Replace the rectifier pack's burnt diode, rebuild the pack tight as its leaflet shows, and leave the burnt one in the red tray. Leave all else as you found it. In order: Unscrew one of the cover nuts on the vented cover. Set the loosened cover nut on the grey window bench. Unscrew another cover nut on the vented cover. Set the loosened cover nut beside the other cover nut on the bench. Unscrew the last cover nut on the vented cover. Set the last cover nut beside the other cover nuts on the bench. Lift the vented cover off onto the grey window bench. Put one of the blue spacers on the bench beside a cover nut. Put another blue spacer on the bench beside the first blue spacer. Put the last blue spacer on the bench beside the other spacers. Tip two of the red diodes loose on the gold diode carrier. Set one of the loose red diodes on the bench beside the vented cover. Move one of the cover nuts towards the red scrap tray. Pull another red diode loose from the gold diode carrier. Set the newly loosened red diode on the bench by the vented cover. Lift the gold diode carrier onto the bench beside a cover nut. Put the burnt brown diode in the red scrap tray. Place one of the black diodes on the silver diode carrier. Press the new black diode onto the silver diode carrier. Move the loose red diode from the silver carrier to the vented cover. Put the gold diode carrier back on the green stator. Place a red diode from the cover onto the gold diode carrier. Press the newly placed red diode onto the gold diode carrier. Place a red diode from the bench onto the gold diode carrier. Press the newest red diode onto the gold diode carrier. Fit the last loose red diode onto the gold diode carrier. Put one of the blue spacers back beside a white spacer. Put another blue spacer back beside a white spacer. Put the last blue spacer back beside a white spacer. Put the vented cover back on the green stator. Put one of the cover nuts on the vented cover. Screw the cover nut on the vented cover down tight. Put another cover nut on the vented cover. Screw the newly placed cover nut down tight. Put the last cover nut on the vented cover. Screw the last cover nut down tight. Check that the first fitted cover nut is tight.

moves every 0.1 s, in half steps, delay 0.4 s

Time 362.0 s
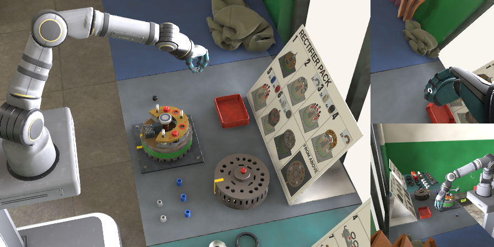C549 R500795554499600501581500558005t512531603i520549605m505549605e407726522

R502526496t501505498i499497499m500495498
R500516496
R500512496
R500510498t501507498i499496499
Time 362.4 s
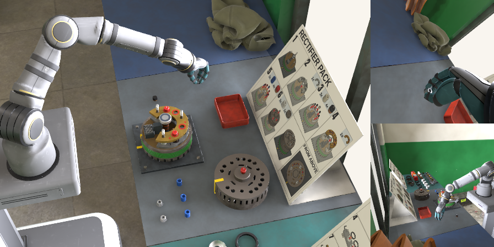C549 R501811558499600501580500560005t512531603i520549605m505548605e410734528

hold
hold
hold
hold
